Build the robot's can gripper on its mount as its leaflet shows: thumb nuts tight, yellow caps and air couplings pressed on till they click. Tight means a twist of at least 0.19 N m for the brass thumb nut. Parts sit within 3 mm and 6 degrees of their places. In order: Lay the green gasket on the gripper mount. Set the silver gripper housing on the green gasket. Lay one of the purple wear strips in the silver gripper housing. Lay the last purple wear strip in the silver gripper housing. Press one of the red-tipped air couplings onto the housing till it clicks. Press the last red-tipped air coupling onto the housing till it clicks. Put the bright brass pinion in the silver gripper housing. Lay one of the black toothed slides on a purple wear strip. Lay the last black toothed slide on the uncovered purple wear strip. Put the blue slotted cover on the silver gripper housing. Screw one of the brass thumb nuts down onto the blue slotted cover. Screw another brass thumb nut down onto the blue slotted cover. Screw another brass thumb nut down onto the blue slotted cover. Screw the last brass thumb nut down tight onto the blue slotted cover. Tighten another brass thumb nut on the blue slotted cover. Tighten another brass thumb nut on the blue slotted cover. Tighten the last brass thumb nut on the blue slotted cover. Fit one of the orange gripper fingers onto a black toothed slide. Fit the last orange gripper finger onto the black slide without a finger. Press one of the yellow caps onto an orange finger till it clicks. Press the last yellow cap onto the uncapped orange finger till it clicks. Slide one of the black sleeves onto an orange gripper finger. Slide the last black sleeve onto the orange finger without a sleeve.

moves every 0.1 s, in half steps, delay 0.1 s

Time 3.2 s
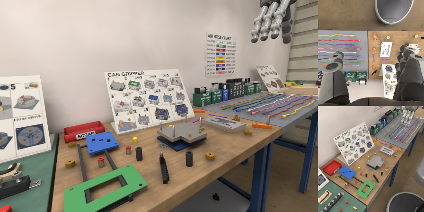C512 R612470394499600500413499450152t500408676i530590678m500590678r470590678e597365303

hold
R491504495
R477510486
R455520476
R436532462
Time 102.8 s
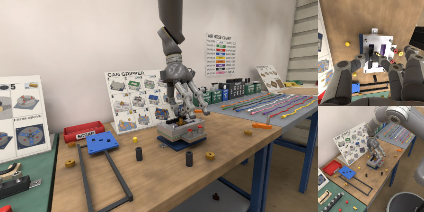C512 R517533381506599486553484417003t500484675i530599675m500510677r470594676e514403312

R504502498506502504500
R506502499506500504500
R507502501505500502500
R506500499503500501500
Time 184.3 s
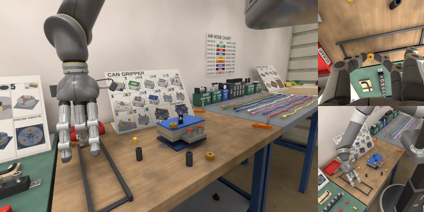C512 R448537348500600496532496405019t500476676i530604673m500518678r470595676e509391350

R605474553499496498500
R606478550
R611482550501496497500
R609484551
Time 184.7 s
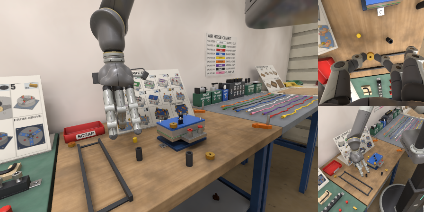C512 R471531359500600496535496406019t500476676i530604673m500518678r470595676e522378357

R603488547499496498500
R589492540
R569494533500498500500
R543502523
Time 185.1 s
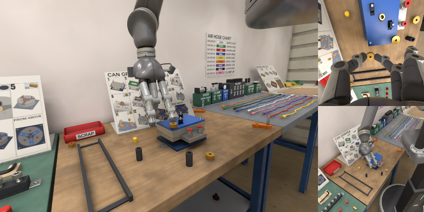C512 R493529370501600496537496407019t500476676i530604673m500518678r470595676e534370364

R519510509
R505512502
R500506500
hold
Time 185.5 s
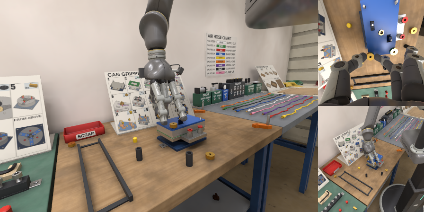C512 R499530373501600496538496408019t500476676i530604673m500518678r470595676e536370367

hold
hold
R500502500
R499506498
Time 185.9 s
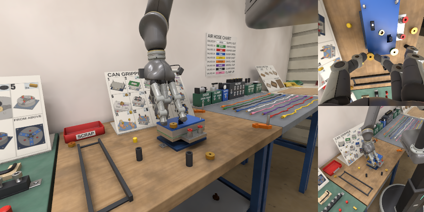C512 R499530373501600496538496407019t500476676i530604673m500518678r470595676e536370367

R501508497
R502508499
R500506500
R500506500
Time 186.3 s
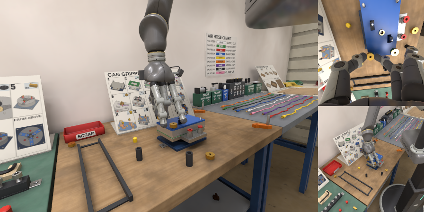C512 R499532372501600496538496407019t500476676i530604673m500518678r470595676e535371367

R500506500
R500504500
R500504500
hold
hold
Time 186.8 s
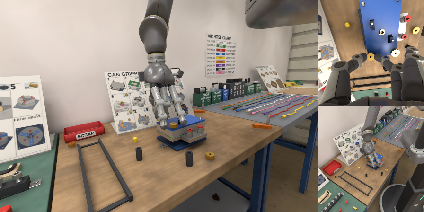C512 R499533372501600496538496407018t500477675i530604673m500519678r470595676e534372367

R500500500
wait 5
R500500500500528500500
R500500500500558500500
R500500500500570500500
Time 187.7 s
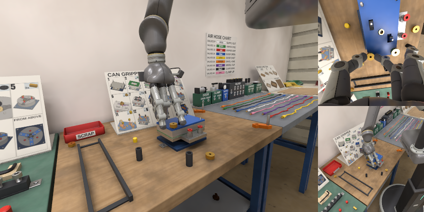C512 R499533372500600496524496403018t500477675i530604673m500519678r470595676e534371366

R502500499499570498500
R502502499500570500500
R502502499500570500500
R502500499500570500500
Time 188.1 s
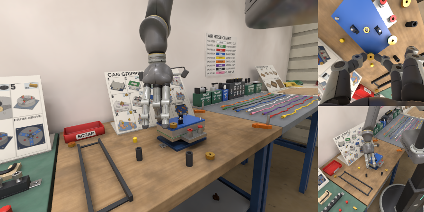C512 R499533372499600496476496403018t500477675i530605673m500519678r470595676e532371363

R500500500500564500500
R500500500500538500500
R501500502500512500500
hold
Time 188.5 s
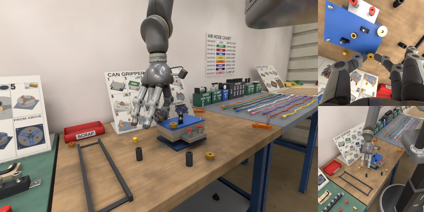C512 R499533372497600497437496422018t500477676i530605672m500519678r470595676e530370360

hold
R498502501t500504499i500502499m500493498
R491502499502500499500t500499500i500501500m500499500
R470500500t500498500m500502500
R454500498t500498500m500503500
